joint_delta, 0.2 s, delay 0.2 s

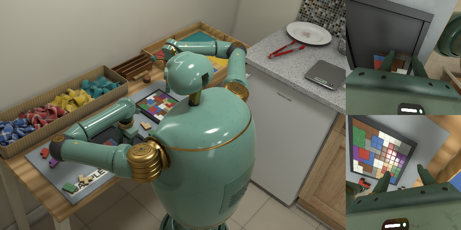R joints 110 62 -98 107 -121 105 -26, 499 -320 93, 0 0 -100, 61 -79 0, 72. L joints 88 26 -86 123 116 -117 44, 386 64 36, 0 0 -100, -100 1 0, 47. Torso joints 225. Base. Camera -439 812 1215, 46 -59 -67, -73 -67 9

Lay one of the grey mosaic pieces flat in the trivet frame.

L499500499500499501500515 B500500500
